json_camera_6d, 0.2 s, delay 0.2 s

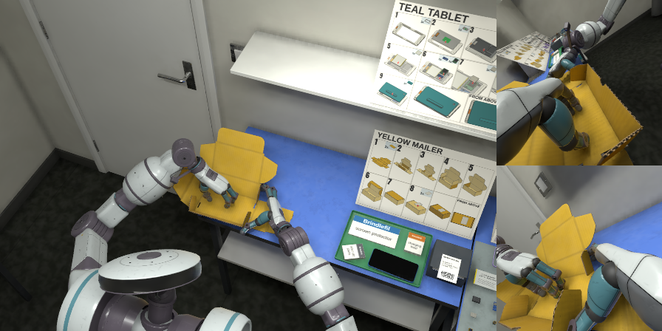R 2 160 1984, -83 2 56, 34 -78 53, 119, tips 20 -45 130, 29 159 132, 6 159 133. L -113 133 2011, 7 61 79, -94 -24 26, 52, tips 21 -21 153, 29 -93 155, 5 -94 154. Base. Camera 2487, -6 -61 -79
{"right": {"position": [0.002, 0.160, 1.984], "rotation": [-0.446, -0.630, -0.636, 0.339, -0.777, 0.531], "gripper": 0.119, "thumb": [0.020, -0.045, 0.130], "index": [0.029, 0.159, 0.132], "middle": [0.006, 0.159, 0.133]}, "left": {"position": [-0.113, 0.133, 2.011], "rotation": [-0.347, 0.757, -0.554, -0.935, -0.237, 0.262], "gripper": 0.052, "thumb": [0.021, -0.021, 0.153], "index": [0.029, -0.093, 0.155], "middle": [0.005, -0.094, 0.154]}, "base": [0.000, 0.000, 0.000]}

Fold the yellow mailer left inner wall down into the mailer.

{"right": {"position": [0.002, 0.157, 1.979], "rotation": [-0.426, -0.639, -0.641, 0.348, -0.769, 0.535], "gripper": 0.119, "thumb": [0.022, -0.033, 0.141], "index": [0.030, 0.155, 0.135], "middle": [0.006, 0.141, 0.148]}, "left": {"position": [-0.112, 0.138, 2.018], "rotation": [-0.347, 0.756, -0.555, -0.935, -0.230, 0.271], "gripper": 0.052, "thumb": [0.023, -0.022, 0.154], "index": [0.031, -0.095, 0.155], "middle": [0.005, -0.094, 0.154]}, "base": [0.000, 0.000, 0.000]}
